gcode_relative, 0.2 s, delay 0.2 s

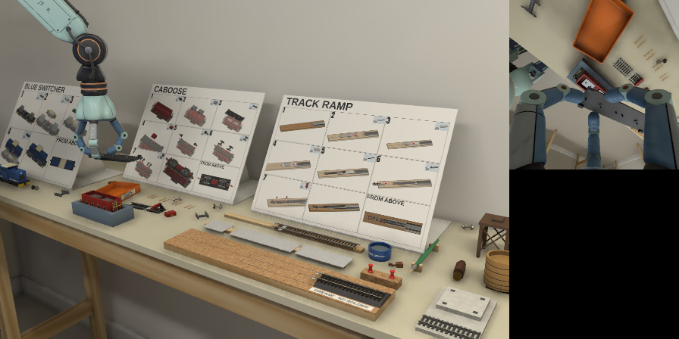R 331 -278 139, -5 -1 -100, 29 -96 0, 36, tips 0 -25 132, 23 13 132, -23 13 133. Base. Camera -335 -1304 451, 74 61 -29, 63 -78 -2

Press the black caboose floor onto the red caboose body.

G91 G1 X-7.7 Y3.6 Z-22.9 A0.0 B0.0 C-4.3 S21.2
